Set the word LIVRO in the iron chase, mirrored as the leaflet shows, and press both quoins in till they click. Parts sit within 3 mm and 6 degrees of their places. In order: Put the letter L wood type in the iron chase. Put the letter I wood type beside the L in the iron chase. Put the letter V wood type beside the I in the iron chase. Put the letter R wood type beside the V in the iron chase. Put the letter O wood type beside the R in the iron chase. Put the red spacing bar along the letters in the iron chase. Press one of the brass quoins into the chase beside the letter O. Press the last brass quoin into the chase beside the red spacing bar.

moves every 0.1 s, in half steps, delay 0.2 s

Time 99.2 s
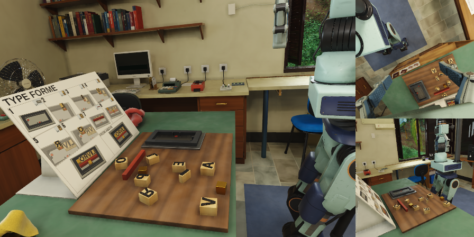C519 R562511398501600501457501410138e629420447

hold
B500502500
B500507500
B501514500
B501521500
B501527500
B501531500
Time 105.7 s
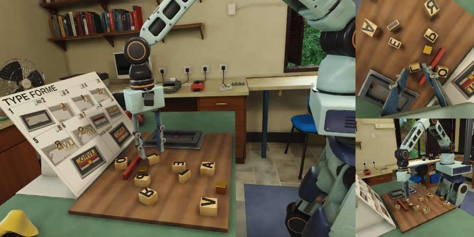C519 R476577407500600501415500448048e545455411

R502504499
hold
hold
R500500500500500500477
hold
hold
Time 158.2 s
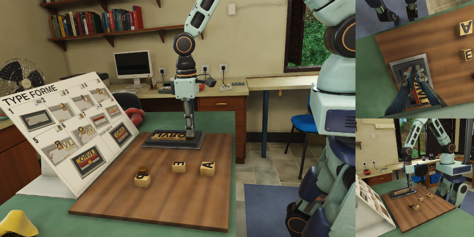C519 R506576435500600500474500403007e562439430

hold
hold
hold
R499494498
R499488498
R497484497500502500500
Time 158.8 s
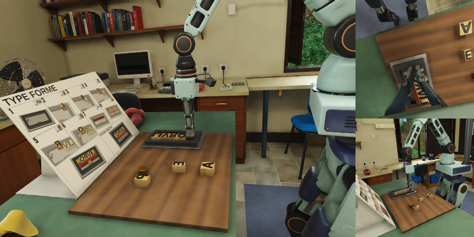C519 R506576435500600500474500403007e562439430

R493484492500508500528
R477486473500524500500
R457488450500544500500
R438494424502566499500
R421496405502582499500
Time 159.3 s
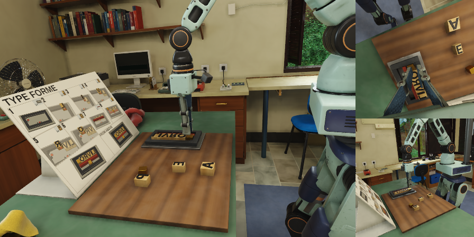C519 R502572431500600500462500408022e563438427

R414500394500588500500
R413504393501590502500
R420508400501586502500
R428510407500580503500
R446510431500562503500
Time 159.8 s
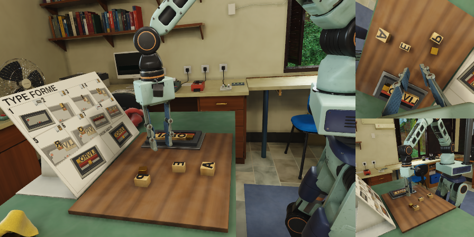C519 R482571404501600501408501460035e552447409

R466510458500538503500
R483510480498520501500
R493508495
hold
R500500500
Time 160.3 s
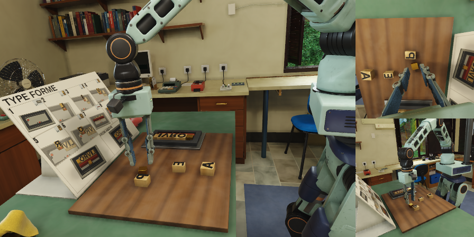C519 R471574390501600501400501501035e544459396

hold
hold
R500508500
R499518498500498500500
R499522498
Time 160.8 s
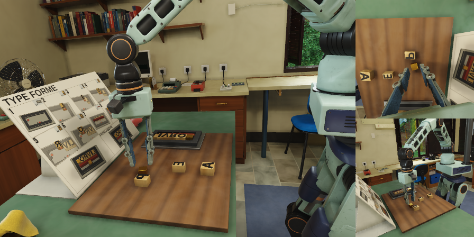C519 R471574390501600500400501500035e544459397

R500518500
R501512502
R500508500
hold
R500500500
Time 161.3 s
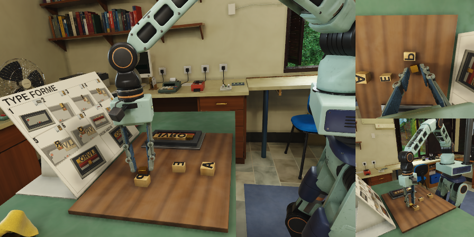C519 R471579390501600500400501499035e543461396

R501498502500498500477
hold
R500500500
hold
hold
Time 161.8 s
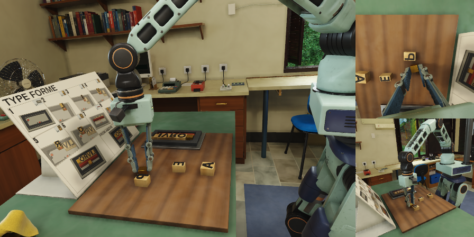C519 R471579390501600500400501499022e543461397

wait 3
R500490500
R502476499
R503462500
R504456505500502500500
R507460520500504500500
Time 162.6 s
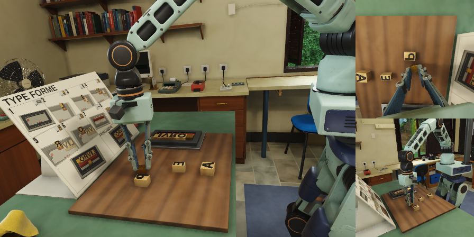C519 R471577390501600500400501499022e544460397

R514472541500506500500
R523484570500510500500
R534492595500512500500
R543498611500514500500
R546500621502516499500
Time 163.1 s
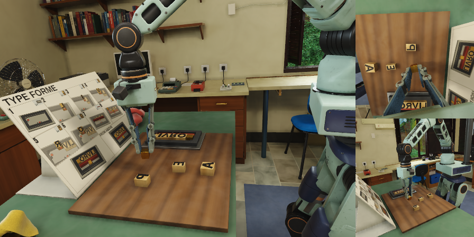C519 R475568399500600501400500504022e548453401

R546500621500518497500
R545498617499516498500
R547502616500516500500
R543504605502514499500
R532506580502510499500
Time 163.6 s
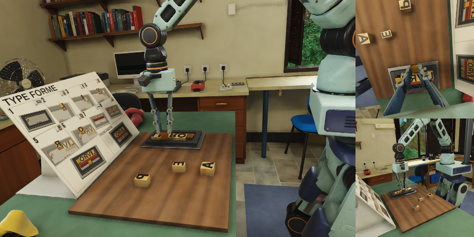C519 R487568430501600500402501518022e554445414

R519508550502506499500
R508506525503504500500
R501504507
hold
hold
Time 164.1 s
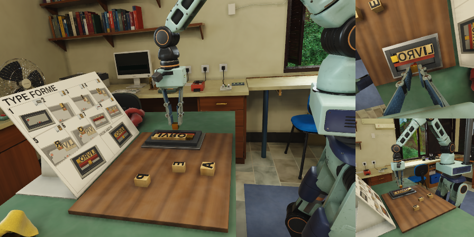C519 R494570448501600500404501527022e555444422

R500500500
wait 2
R500510500
R500518500
R499518498
R497512497
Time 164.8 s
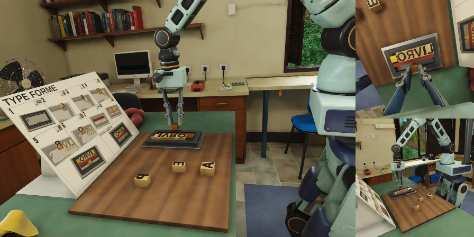C519 R494571448501600501404500527022e555444422

R499512498
R500514500
R500510500
R502504499
hold
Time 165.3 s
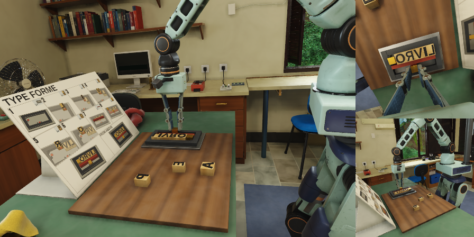C519 R494575448501600501404500527022e553446422

hold
R500504500
R500510500
R500512500
R500508500
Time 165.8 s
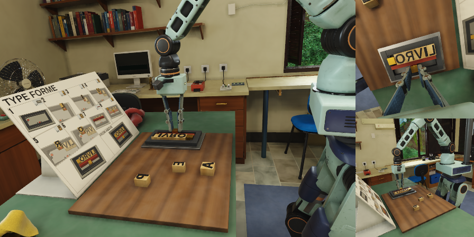C519 R494576448500600501404500527022e552447422

R500508500
R500508500500500500507
R502506499
R503504500500500500514
R503504500499500498505
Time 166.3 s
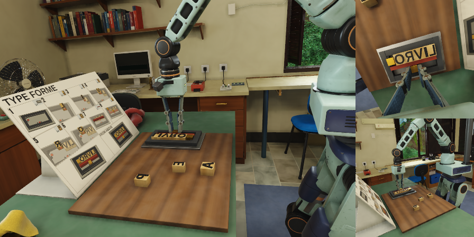C519 R494577448500600501404500527022e551448422

R500500500
R500500500500500500500
hold
hold
hold
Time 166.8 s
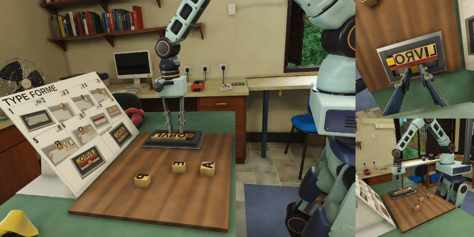C519 R494578448501600500404501526027e551448423

hold
R500492500
R500482500500500500518
R503462497
R510442497500500500540
R525426492500500500534
R539422487
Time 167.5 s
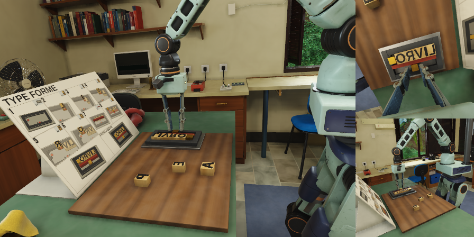C519 R494574448501600500404500526036e554445422

R546432486
R545444488
R530466492
R516484497
R504494499
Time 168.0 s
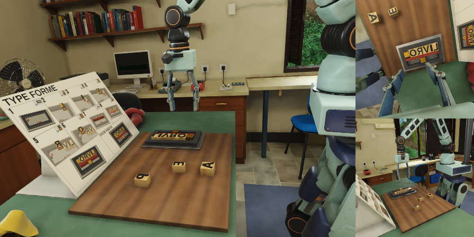C519 R504555445500600500404500526070e569433419

hold
hold
hold
hold
hold
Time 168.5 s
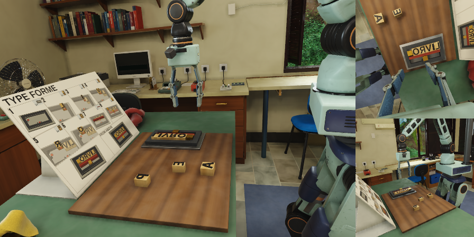C519 R506553444501600500404500526070e571432419

hold
hold
hold
hold
hold
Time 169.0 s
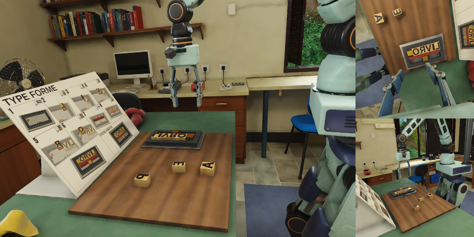C519 R506553444501600500404501526070e571432419

hold
hold
hold
hold
hold
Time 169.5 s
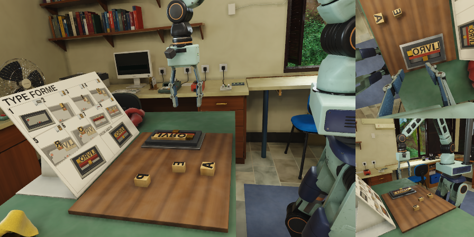C519 R506553444501600500404500526070e571432419

done
